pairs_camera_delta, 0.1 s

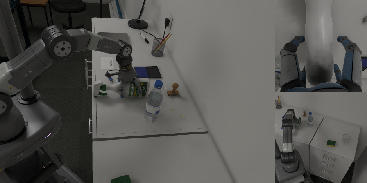R -38 -17 1026, 12 72 69, 58 -61 54, 108, tips 0 -61 123, 61 0 124, 0 61 124, -60 0 124. Camera 723, 12 -74 -66

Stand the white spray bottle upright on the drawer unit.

grip=-14 thumb thumb_x=+0 thumb_y=+6 thumb_z=+0 index index_x=-11 index_y=+0 index_z=+0 middle middle_x=+0 middle_y=-11 middle_z=+0 ring ring_x=+11 ring_y=+0 ring_z=+0
